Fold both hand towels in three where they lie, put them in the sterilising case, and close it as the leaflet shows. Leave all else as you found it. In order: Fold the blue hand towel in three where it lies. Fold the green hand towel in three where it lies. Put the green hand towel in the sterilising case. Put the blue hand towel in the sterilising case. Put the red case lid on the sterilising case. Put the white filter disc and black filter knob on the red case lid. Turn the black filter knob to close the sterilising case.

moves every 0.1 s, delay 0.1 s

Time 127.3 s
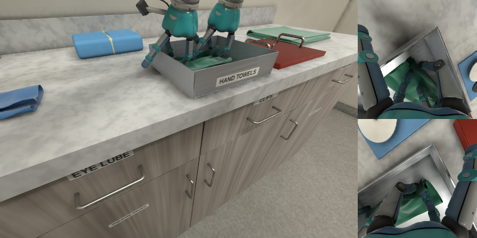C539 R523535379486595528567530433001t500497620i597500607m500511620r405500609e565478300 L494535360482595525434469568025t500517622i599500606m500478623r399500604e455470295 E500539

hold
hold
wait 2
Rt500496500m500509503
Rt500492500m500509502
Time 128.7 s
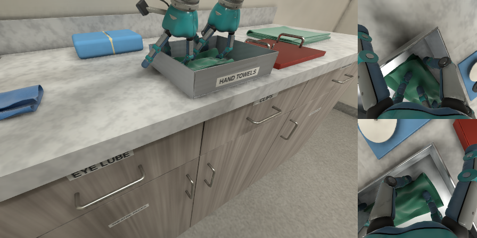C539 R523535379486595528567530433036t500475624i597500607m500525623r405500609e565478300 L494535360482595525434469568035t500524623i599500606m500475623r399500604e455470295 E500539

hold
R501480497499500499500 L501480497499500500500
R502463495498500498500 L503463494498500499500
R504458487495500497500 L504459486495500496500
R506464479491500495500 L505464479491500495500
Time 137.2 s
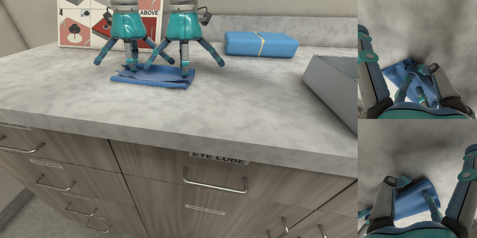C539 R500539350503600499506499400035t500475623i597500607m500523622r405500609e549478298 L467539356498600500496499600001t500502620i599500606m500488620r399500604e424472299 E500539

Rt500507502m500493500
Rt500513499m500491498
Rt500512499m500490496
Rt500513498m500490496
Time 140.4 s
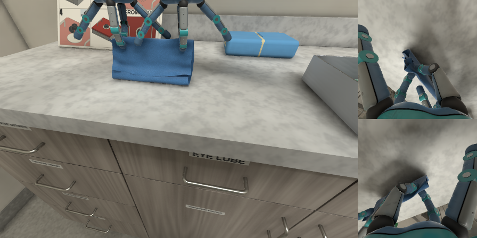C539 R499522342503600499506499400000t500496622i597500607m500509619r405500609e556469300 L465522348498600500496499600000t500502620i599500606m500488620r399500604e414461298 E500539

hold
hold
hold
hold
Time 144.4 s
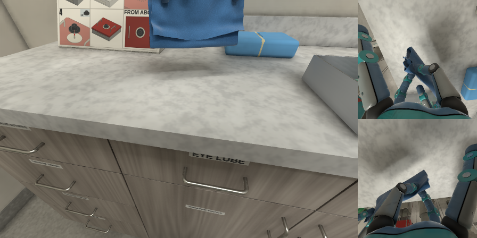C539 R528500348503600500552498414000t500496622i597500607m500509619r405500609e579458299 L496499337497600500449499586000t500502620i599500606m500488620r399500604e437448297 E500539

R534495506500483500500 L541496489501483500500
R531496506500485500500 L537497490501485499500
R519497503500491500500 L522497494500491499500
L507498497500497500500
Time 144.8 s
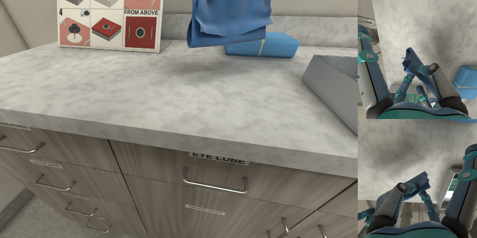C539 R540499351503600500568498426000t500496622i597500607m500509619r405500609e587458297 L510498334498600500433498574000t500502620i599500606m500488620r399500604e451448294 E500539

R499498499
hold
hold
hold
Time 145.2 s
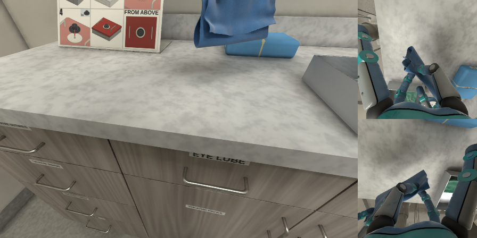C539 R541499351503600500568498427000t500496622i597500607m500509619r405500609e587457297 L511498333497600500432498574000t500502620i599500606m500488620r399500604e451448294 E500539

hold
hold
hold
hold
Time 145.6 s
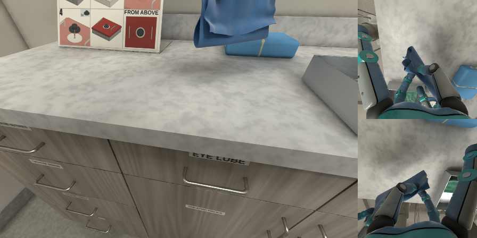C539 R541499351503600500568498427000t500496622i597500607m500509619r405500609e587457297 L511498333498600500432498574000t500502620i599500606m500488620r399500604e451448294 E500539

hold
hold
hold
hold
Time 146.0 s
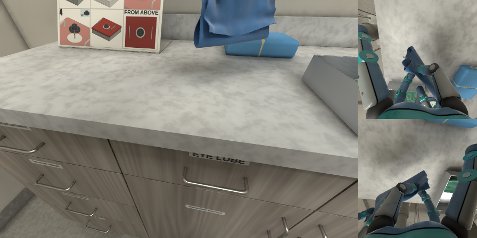C539 R541499351503600500568498427000t500496622i597500607m500509619r405500609e587457297 L511498333498600500432498574000t500502620i599500606m500488620r399500604e451448294 E500539

hold
hold
hold
hold
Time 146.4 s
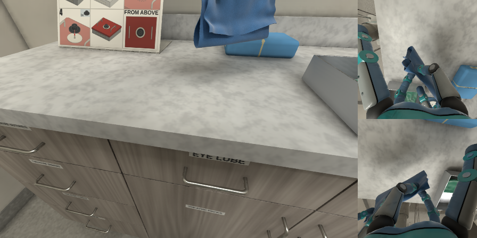C539 R541499351503600500568498427000t500496622i597500607m500509619r405500609e587457297 L511498333498600500432498574000t500502620i599500606m500488620r399500604e451448294 E500539

hold
hold
hold
hold
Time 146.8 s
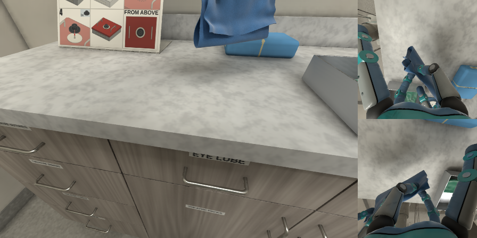C539 R541499351503600500568498427000t500496622i597500607m500509619r405500609e587457297 L511498333498600500432498574000t500502620i599500606m500488620r399500604e451448294 E500539

hold
hold
hold
hold
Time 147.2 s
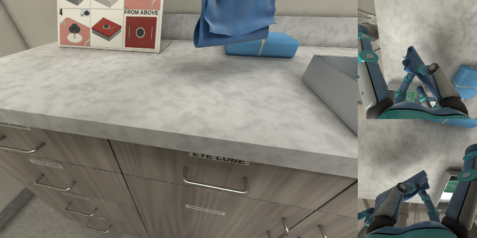C539 R541499351503600500568498427000t500496622i597500607m500509619r405500609e587457297 L511498333498600500432498574000t500502620i599500606m500488620r399500604e451448294 E500539

hold
hold
hold
hold
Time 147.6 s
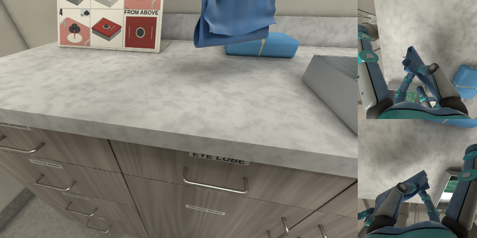C539 R541499351503600500568498427000t500496622i597500607m500509619r405500609e587457297 L511498333498600500432498574000t500502620i599500606m500488620r399500604e451448294 E500539

hold
hold
hold
hold
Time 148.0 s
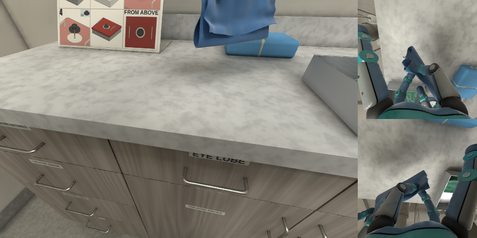C539 R541499351503600500568498427000t500496622i597500607m500509619r405500609e587457297 L511498333498600500432498574000t500502620i599500606m500488620r399500604e451448294 E500539

hold
B500500499
B500500493
B500500482
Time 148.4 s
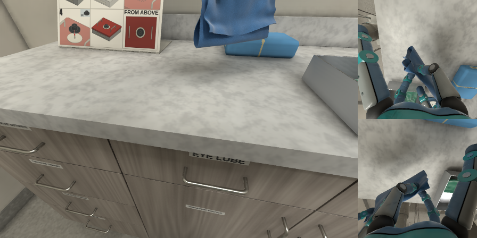C539 R541499351503600500568498427000t500496622i597500607m500509619r405500609e588457297 L511498333498600500432498574000t500502620i599500606m500488620r399500604e452448294 E500539

B500500469
R502498498 L502498498 B499499458
B499497449
R501499499 B499495441
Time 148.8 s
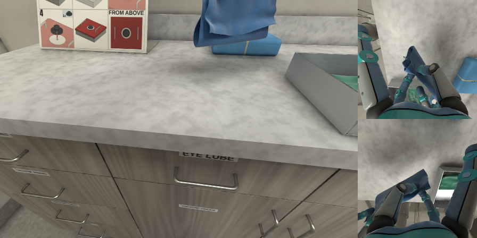C539 R541498351503600500568498427000t500496622i597500607m500509619r405500609e589458295 L511498333498600500432498574000t500502620i599500606m500488620r399500604e453448295 E500539

B500493435
B500491430
B499488429
R500498499 L500498499 B499485429
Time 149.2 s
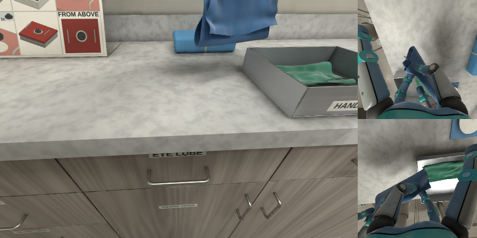C539 R541499351503600500568498427000t500496622i597500607m500509619r405500609e588458297 L511498333497600500432498574000t500502620i599500606m500488620r399500604e452448294 E500539

R500498499 L500498499 B499482428
B499480432
B500477433
L500498499 B502474439
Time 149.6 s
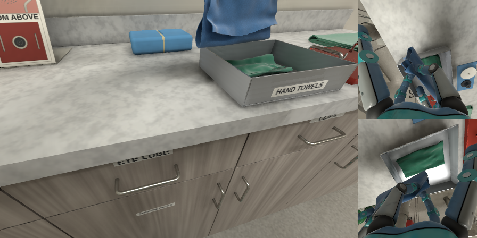C539 R541499351503600500568498427000t500496622i597500607m500509619r405500609e590458295 L511498333498600500432498574000t500502620i599500606m500488620r399500604e454448295 E500539

B503471452
B504469464
B504468475
R499498499 L499498499 B504466489
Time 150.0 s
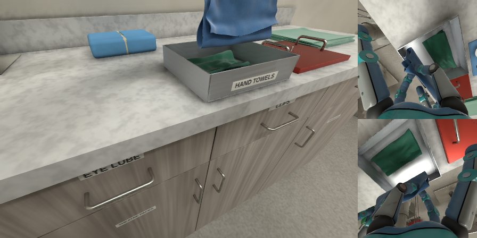C539 R541499351503600500568498427000t500496622i597500607m500509619r405500609e588458297 L511498333497600500432498574000t500502620i599500606m500488620r399500604e452448294 E500539

R498498499
hold
hold
hold
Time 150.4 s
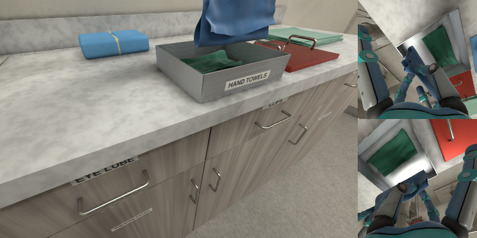C539 R541499351503600500568498427000t500496622i597500607m500509619r405500609e587458297 L511498333497600500432498574000t500502620i599500606m500488620r399500604e452448294 E500539

hold
hold
hold
hold
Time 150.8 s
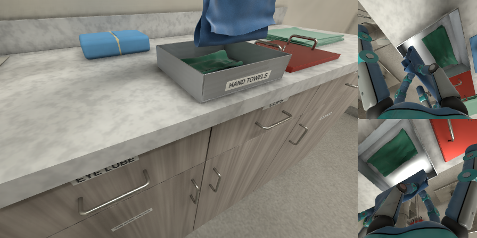C539 R541499351503600500568498427000t500496622i597500607m500509619r405500609e587458297 L511498334498600500432498574000t500502620i599500606m500488620r399500604e452448294 E500539

B500500500
hold
hold
hold
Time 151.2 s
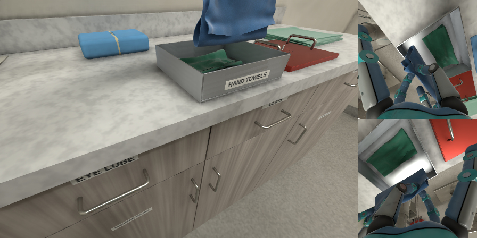C539 R541498351503600500568498427000t500496622i597500607m500509619r405500609e588458298 L511498333497600500432498574000t500502620i599500606m500488620r399500604e452448294 E500539

R498499501 L498499501
hold
hold
R501498498 L501498498
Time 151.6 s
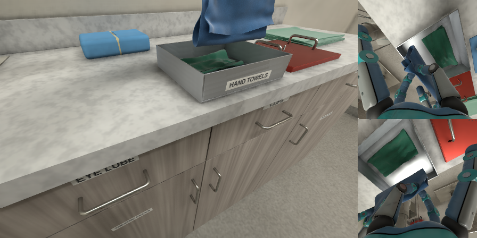C539 R541499351503600500568498427000t500496622i597500607m500509619r405500609e587457297 L511498333498600500432498574000t500502620i599500606m500488620r399500604e452448294 E500539

L501499500
hold
hold
hold
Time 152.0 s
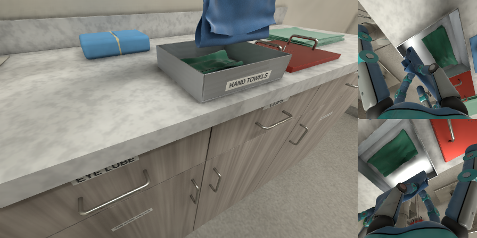C539 R541499351503600500568498427000t500496622i597500607m500509619r405500609e587457297 L511498334497600500432498574000t500502620i599500606m500488620r399500604e452448294 E500539

R501498498
hold
hold
hold
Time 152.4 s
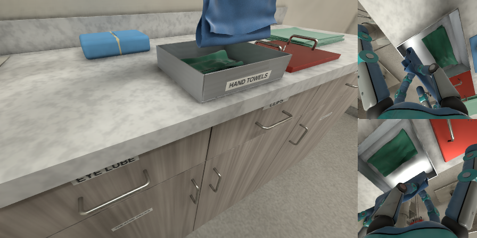C539 R541499351503600500568498427000t500496622i597500607m500509619r405500609e588457297 L511498334497600500432498574000t500502620i599500606m500488620r399500604e452448294 E500539

hold
hold
hold
hold
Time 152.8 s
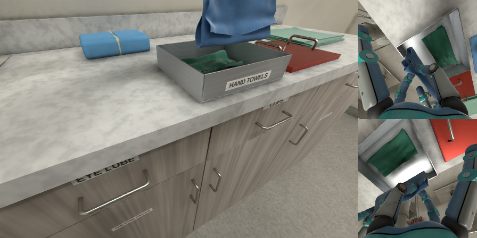C539 R541499351503600500568498427000t500496622i597500607m500509619r405500609e588458297 L511498334498600500432498574000t500502620i599500606m500488620r399500604e452448294 E500539

hold
hold
hold
hold
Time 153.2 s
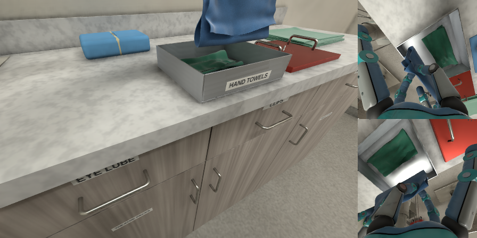C539 R541499351503600500568498427000t500496622i597500607m500509619r405500609e588458297 L511498334498600500432498574000t500502620i599500606m500488620r399500604e452448294 E500539

hold
hold
hold
hold
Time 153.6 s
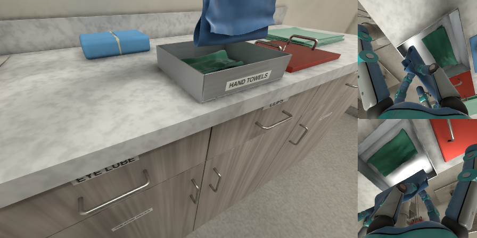C539 R541499351503600500568498427000t500496622i597500607m500509619r405500609e588457297 L511498334498600500432498574000t500502620i599500606m500488620r399500604e452448294 E500539

hold
hold
hold
hold
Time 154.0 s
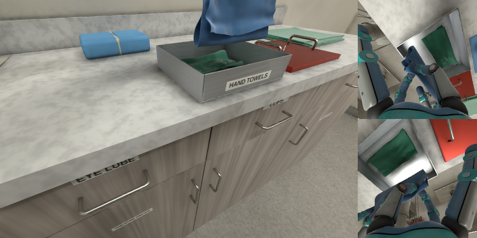C539 R541499351503600500568498427000t500496622i597500607m500509619r405500609e588457297 L511498334498600500432498574000t500502620i599500606m500488620r399500604e452448294 E500539

hold
hold
R499499499
hold
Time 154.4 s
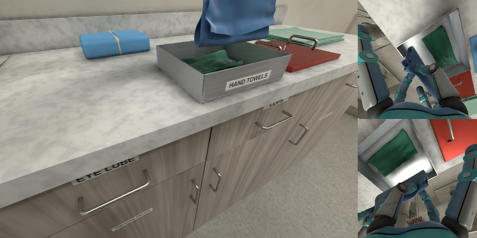C539 R541499351503600500568498427000t500496622i597500607m500509619r405500609e587458297 L511498334498600500432498574000t500502620i599500606m500488620r399500604e452448294 E500539

hold
R501500498 L501500498
R504506495 L504507495
R507513492 L507514493499501500500
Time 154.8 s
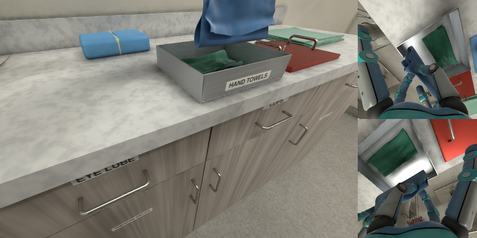C539 R541499351503600500568498427000t500496622i597500607m500509619r405500609e589458297 L511499333498600500432498574000t500502620i599500606m500488620r399500604e452449294 E500539

R508517491501500500500 L509517492
R507518492 L508519492
R505522493 L505523493
R502525495 L503525496
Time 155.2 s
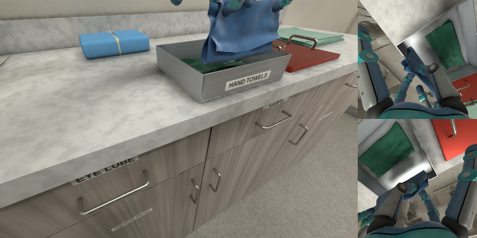C539 R544507347503600501568499427000t500496622i597500607m500509619r405500609e595463296 L515507330497600499433499574000t500502620i599500606m500488620r399500604e454454295 E500539

R501524496 L502525497
R500522498 L501522498
R499518501 L498518501
R497515504 L496514504500500499500
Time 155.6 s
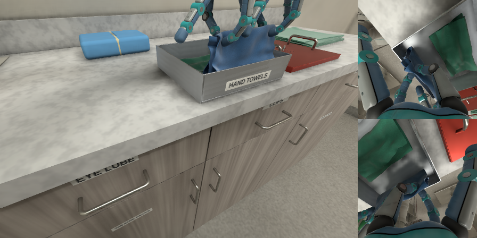C539 R545518347503600501568499427000t500496622i597500607m500509619r405500609e595468295 L515518330497600499433499574000t500502620i599500606m500488620r399500604e454459295 E500539

R494514509 L494514509
R492516513 L492515513
R491517515 L491516515
R490517517 L490517517
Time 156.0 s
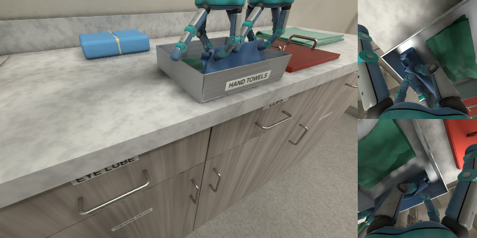C539 R542526351503600501568499427000t500496622i597500607m500509619r405500609e588472297 L513526334498600499433500574000t500502620i599500606m500488620r399500604e454464296 E500539

R490516516 L490517516
R492514514 L492515513
R496507508 L495508507
R499501501
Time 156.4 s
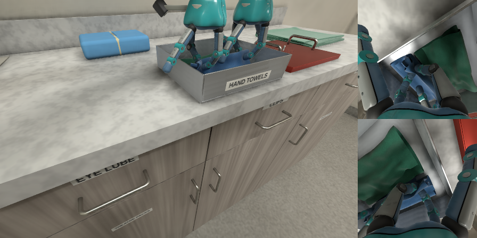C539 R538533358503600501568498427000t500496622i597500607m500509619r405500609e580475299 L509533341498600499433500574001t500502620i599500606m500488620r399500604e455469295 E500539

hold
hold
hold
hold
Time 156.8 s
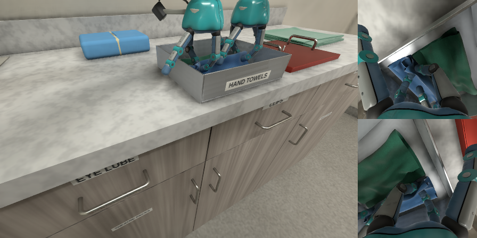C539 R538533358503600501568499427000t500496622i597500607m500509619r405500609e580475299 L508533341498600499433500574001t500502620i599500606m500488620r399500604e455469295 E500539

hold
hold
hold
hold
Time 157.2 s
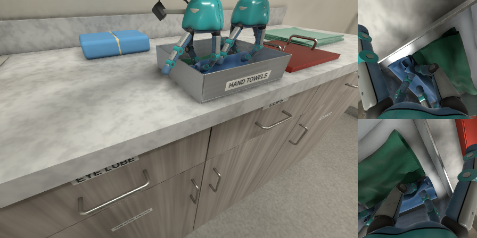C539 R538533358503600501568499427000t500496622i597500607m500509619r405500609e580475299 L508533341498600499433500574001t500502620i599500606m500488620r399500604e455469295 E500539

hold
hold
hold
hold
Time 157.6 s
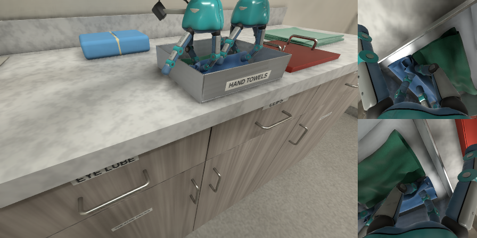C539 R538533358503600501568499427000t500496622i597500607m500509619r405500609e580475299 L508533341498600499433500574001t500502620i599500606m500488620r399500604e455469295 E500539

hold
hold
R498502503 L499502503
R496505506 L497506506
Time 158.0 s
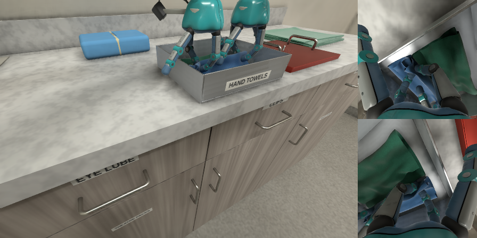C539 R538533358503600501568499427000t500496622i597500607m500509619r405500609e579475299 L508533341498600499433500574001t500502620i599500606m500488620r399500604e456469295 E500539

R497504504
hold
hold
R500498499 L500499499
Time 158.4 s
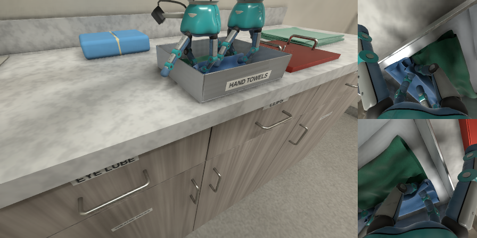C539 R537535360503600501568499427000t500496622i597500607m500509619r405500609e577476299 L508535343498600499433500574001t500502620i599500606m500488620r399500604e457471294 E500539

hold
Lt500494496m500507498
Lt500508500m500494503
hold
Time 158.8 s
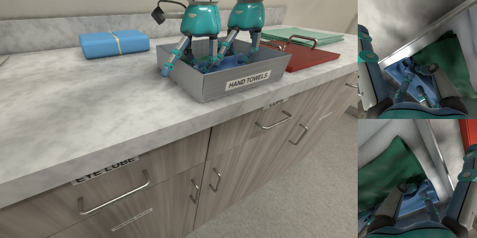C539 R537535360503600501568499427000t500496622i597500607m500509619r405500609e576476299 L508535343498600499433500574001t500503619i599500606m500488621r399500604e457471294 E500539

Lt500509500
Lt500513502
Lt500514503
Lt500515503
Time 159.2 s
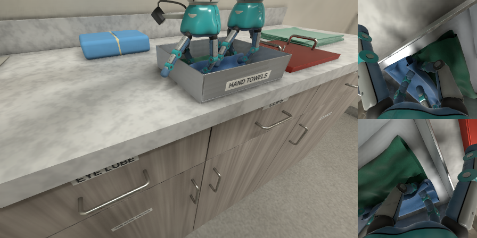C539 R537535360503600501568499427000t500496622i597500607m500509619r405500609e576476299 L508535343498600499433500574018t500515620i599500606m500483623r399500604e457471294 E500539

Lt500513502
Lt500508501
hold
hold
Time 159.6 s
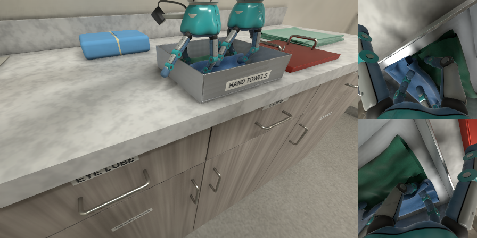C539 R537535360503600501568499427000t500496622i597500607m500509619r405500609e576476299 L508535343498600499433500574033t500529623i599500606m500482623r399500604e457471294 E500539

hold
Rt500498498m500509504
Rt500493499
hold
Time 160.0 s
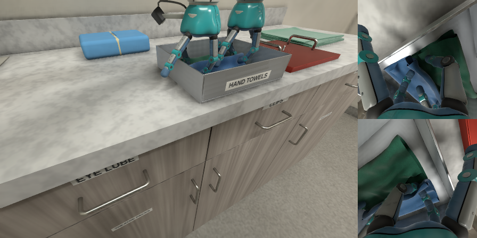C539 R537535360503600501568499427005t500495620i597500607m500513622r405500609e576476299 L508535343498600499433500574034t500530623i599500606m500482623r399500604e457471294 E500539

Rt500491500
Rt500489501
Rt500488501
Rt500486502m500501500
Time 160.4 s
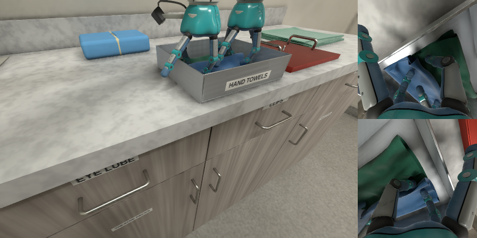C539 R537535360503600501568499427020t500484621i597500607m500517623r405500609e576476299 L508535343498600499433500574034t500530623i599500606m500482623r399500604e457471294 E500539

Rt500488502
hold
hold
hold
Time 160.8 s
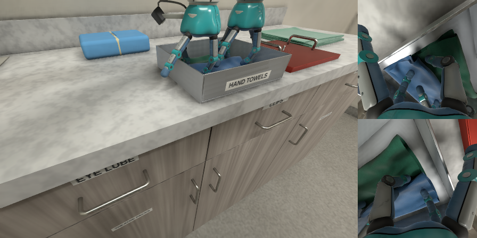C539 R537535360503600501568499427034t500471623i597500607m500518623r405500609e576476299 L508535343498600499433500574034t500530623i599500606m500482623r399500604e457471294 E500539

hold
R499490501 L498489502
R498480503 L497479503
R498469501 L499469501
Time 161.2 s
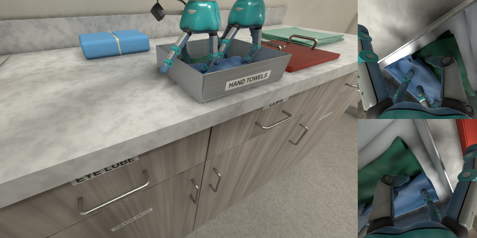C539 R537531361503600501568499427034t500470623i597500607m500518623r405500609e575474300 L507531344498600499433499574034t500530623i599500606m500482623r399500604e456468295 E500539

R500462497 L501463497
R505462493 L504463493
R507466490 L505466489
R507468489 L505467487
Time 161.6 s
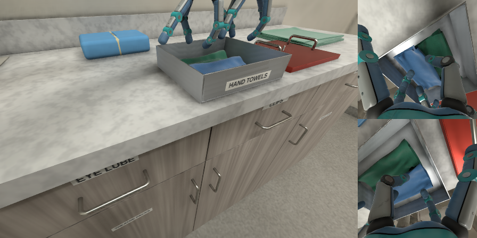C539 R538516359503600501568499427034t500470623i597500607m500518623r405500609e580466300 L508516342498600499433499574034t500530623i599500606m500482623r399500604e455460295 E500539

R506470489 L504469488
R504481493 L502481493
R502493497 L501493496
hold
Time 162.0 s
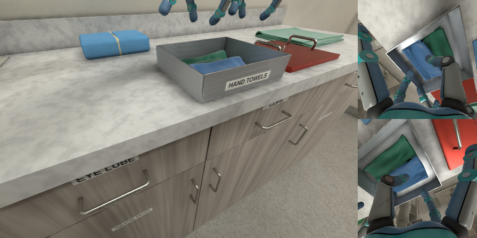C539 R540508356503600501568499427034t500470623i597500607m500518623r405500609e583462299 L510508339498600499433499574034t500530623i599500606m500482623r399500604e453455295 E500539

hold
hold
hold
Lt500502501i499500501m500497501r502500501
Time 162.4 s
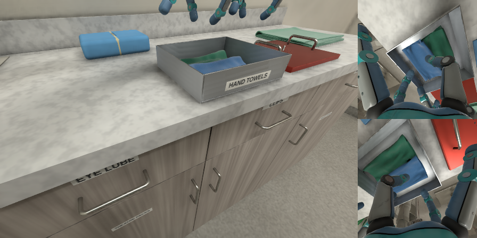C539 R540508356503600501568499427034t500470623i597500607m500518623r405500609e583462299 L509508339498600499433500574034t500530623i598500606m500482623r399500604e453454295 E500539

Lt500513503i493500506m500484504r508500507
Lt500527504i484500512m500464505r517500514
Lt500536500i478500514m500460502r522500515
Lt500529498i480500512m500460497r522500513
Lt500518496m500473494r515500508
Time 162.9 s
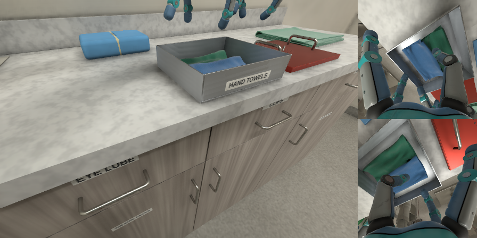C539 R540508356503600501568499427034t500470623i597500607m500518623r405500609e583462299 L509508339498600499433500574097t500560626i582500618m500449628r416500618e453455295 E500539

Lt500509498
Lt500504499
Lm500497499
Rt500499500m500501500r499500500
